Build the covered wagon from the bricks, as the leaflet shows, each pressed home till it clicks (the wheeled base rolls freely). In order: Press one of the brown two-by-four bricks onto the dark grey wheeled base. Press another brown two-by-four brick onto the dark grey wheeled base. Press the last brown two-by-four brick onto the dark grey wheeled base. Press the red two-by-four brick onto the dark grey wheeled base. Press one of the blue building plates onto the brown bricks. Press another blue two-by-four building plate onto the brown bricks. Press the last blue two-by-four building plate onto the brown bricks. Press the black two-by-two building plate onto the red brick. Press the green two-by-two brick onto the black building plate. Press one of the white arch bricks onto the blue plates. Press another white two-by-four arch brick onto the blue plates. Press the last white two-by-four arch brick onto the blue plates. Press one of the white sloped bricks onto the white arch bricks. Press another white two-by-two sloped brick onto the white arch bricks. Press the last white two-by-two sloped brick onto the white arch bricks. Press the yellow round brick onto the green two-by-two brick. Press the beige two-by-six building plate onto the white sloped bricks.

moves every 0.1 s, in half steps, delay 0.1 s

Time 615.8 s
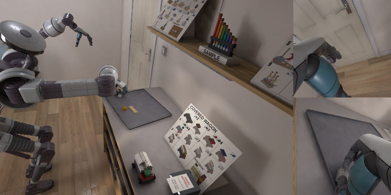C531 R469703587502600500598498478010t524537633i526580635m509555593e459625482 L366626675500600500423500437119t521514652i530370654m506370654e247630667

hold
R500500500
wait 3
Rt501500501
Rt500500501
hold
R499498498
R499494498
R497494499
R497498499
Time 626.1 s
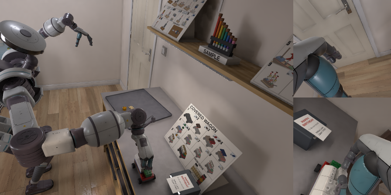C531 R524682393500600498537499407008t524538634i526577636m509555579e412634366 L366626675500600500423500437119t521514652i530370654m506370654e247630667

hold
R503502501
hold
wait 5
R500502500
hold
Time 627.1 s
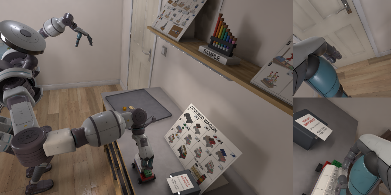C531 R525683394500600498537499407008t524538634i526577636m509555579e412634366 L366626675500600500423500437119t521514652i530370654m506370654e247630667

R500504500
hold
R500504500
hold
R500502500
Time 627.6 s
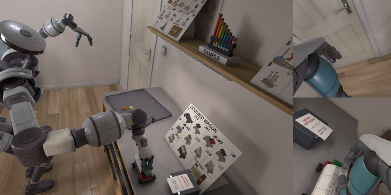C531 R525684394500600498537499407008t524538634i526577636m509555579e412634366 L366626675500600500423500437119t521514652i530370654m506370654e247630667

R500504500
hold
R500500500
hold
hold
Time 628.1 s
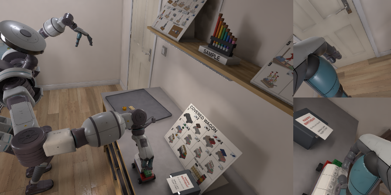C531 R525684394500600498537499407008t524538634i526577636m509555579e412634366 L366627675500600500423500437119t521514652i530370654m506370654e247630667

hold
hold
hold
Rt500507497m500501499
Rt500503499i501496499
Rt500499500i500501500m500499500
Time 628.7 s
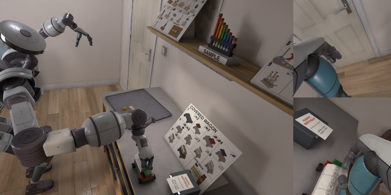C531 R525684394500600498537499407008t524538634i526577636m509556579e412634366 L366626675500600500423500437119t521514652i530370654m506370654e247630667

Rm500499501
Rt500499500
Rt500498500i500503500m500500504
Rt500499500m500499505
hold
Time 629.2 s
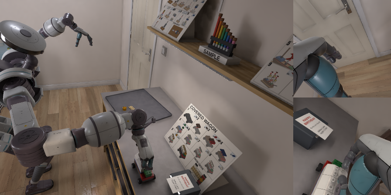C531 R525684394500600498537499407009t524537634i526578636m509555581e412634366 L366626675500600500423500437119t521514652i530370654m506370654e247630667

Rm500500505
Rm500500504
hold
hold
R500496500m500500501
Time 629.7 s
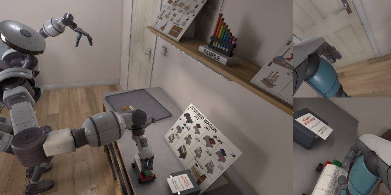C531 R525684394500600498537499407011t524536634i526580636m509554588e412634366 L366626675500600500423500437119t521514652i530370654m506370654e247630667

R500492500
R500490500m500500502
R500492500t500502500i500498500m500500504
R497496499497500499500t500505500i500495500m500500504
R496498500495500498500i500495500
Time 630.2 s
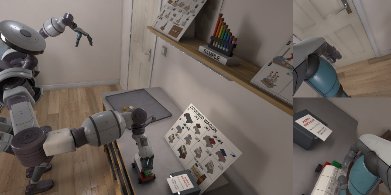C531 R525682394500600498537498407009t524538634i526579636m509554591e412634366 L366626675500600500423500437119t521514652i530370654m506370654e247630667

R495500498i501495500
R497500499497500499500t500502500i501495500
Rt500503500i501495500
Rt500503500i500497500
Rt500504500
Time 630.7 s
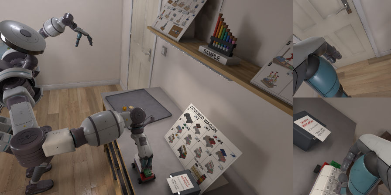C531 R524682393501600496537495407000t524543634i527571636m509554593e412634366 L366626675500600500423500437119t521514652i530370654m506370654e247630667

Rt500501499i500498499m500500499
Rt500501499i500500499m499500500
Rt500501500
R500502500i500501500m500500501
R500506500t500501500
R500512500
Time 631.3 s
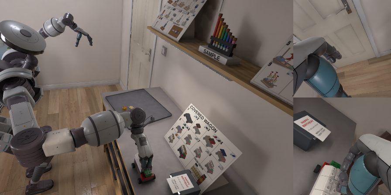C531 R524682393501600496537495407000t524546634i527570635m508554593e412634366 L366626675500600500423500437119t521514652i530370654m506370654e247630667

R500514500
R500514500
R500518500i500500501
R500522500i500500501m500500499
R501524497t500501500i500499500m500500497
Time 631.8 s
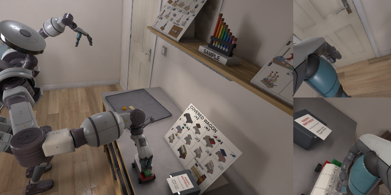C531 R524684394502600496537495407000t524547632i528570634m509554593e412635366 L366626675500600500423500437119t521514652i530370654m506370654e247630667

R501524497m500499496
R501526497m500500496
R501526497m500500496
R500528496
R500530496499500503500
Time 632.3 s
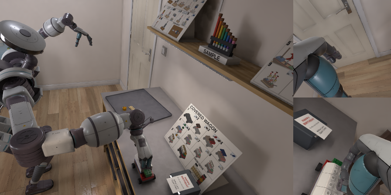C531 R524685394503600496537495407000t524549631i528568633m509554587e412635365 L366627675500600500423500437119t521514652i530370654m506370654e247630667

hold
R500532496
hold
hold
R502534495
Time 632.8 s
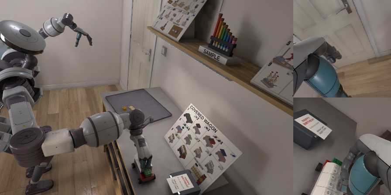C531 R524685394503600495537494407000t524549630i528569632m509554587e411635365 L366627675500600500423500437119t521514652i530370654m506370654e247630667

hold
hold
hold
hold
R503512497501500502500
R502514495500500504500
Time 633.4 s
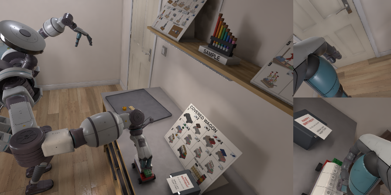C531 R524685394503600495537495407000t524549630i528569632m509554587e411635365 L366627675500600500423500437119t521514652i530370654m506370654e247630667

R502508495
R499500498m500501499
R499492498t500498502i499502502m500500501
R499486498t500496501i499503501m500500503
R498486501t500496501i499504501m500500506
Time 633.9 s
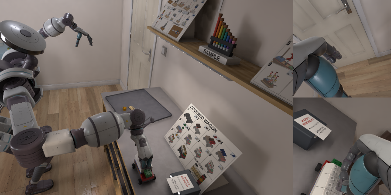C531 R524683393501600495537495407000t524548633i527570635m509554587e412635365 L366626675500600500423500437119t521514652i530370654m506370654e247630667

Rm500499504
Rm500500503
R502502499
Rm500501501
hold
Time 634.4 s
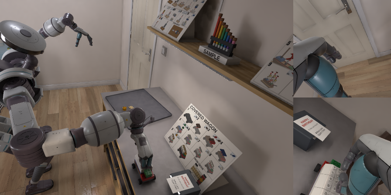C531 R524682393501600495537495407000t524544633i527573635m509554592e412635366 L366626675500600500423500437119t521514652i530370654m506370654e247630667

R500496500
R500492500
R500482500
R501472502
R500466513500498500500
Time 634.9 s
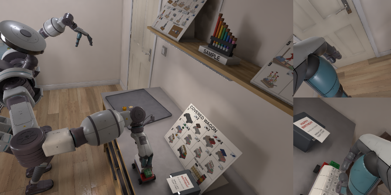C531 R524679393501600495537495407000t524544633i527573635m509554593e412634366 L366626675500600500423500437119t521514652i530370654m506370654e247630667

R499468532500496500500
R497478556500492500500
R496492576500488500500
R495504591500486500500t500498500i500502500
R495506602500484500500
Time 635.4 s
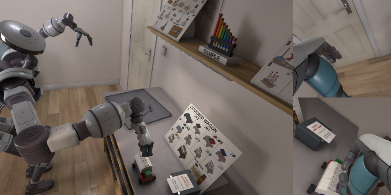C531 R523674407502600495543495410000t524544633i527573635m509554593e415633368 L366626675500600500423500437119t521514652i530370654m506370654e247630667

R494506606501480502500t500497500i500503500e531486527 Le500502500
R496504606501478502500t500497500i500503500e531484527
R496500606500476500500t500497500e532486529
R494506605500476500500t500497500i499503500
R491506603503474501500i499502500
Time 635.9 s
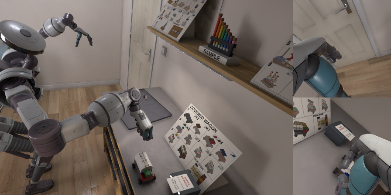C531 R522675435503600495560494420006t524540633i527577635m509554593e423630375 L366626675500600500423500437119t521514652i530370654m506370654e247630667

R489506602503474501500
R484504602502472499500t500499500e527490528
R480506601500472500500e526488529
R476506603502472499500e526490531
R472510604503472501500e526494531
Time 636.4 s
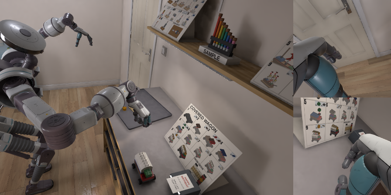C531 R518676463504600496578494438009t524538633i526579635m509554593e431628384 L366626675500600500423500437119t521514652i530370654m506370654e247630667

R470512603503470501500e527496533
R466512600500472500500e525496533
R463512597500472500500e525496533
R461512596503472501500e523496534
R455514593503472501500e524496536
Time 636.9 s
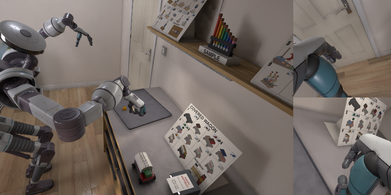C531 R509680490505600497592494461009t524538633i526579635m509554593e438626393 L366626675500600500423500437119t521514652i530370654m506370654e247630667

R453514592502474499500e525494540
R451516593500476500500 Le497498499
R450516591501476502500
R450516589503476501500
R449522587503478501500
